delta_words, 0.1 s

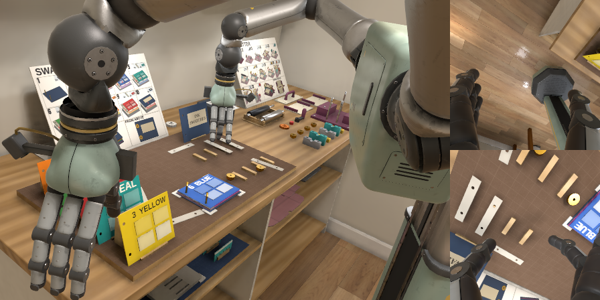R 49 484 1164, 1 100 0, 6 -1 -100, 78, tips 0 -54 145, 23 103 129, 0 42 145, -23 103 129. L -122 341 409, 0 100 0, 16 0 99, 126, tips 0 76 145, 23 -74 147, 0 -74 147, -23 -74 147. Base. Camera 610, 6 43 90, 99 -14 0

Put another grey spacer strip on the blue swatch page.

R left 26 down 19 away 13 ccw 12 close 16t500508499i500500500m500490488r500500501 L right 0 B500500500
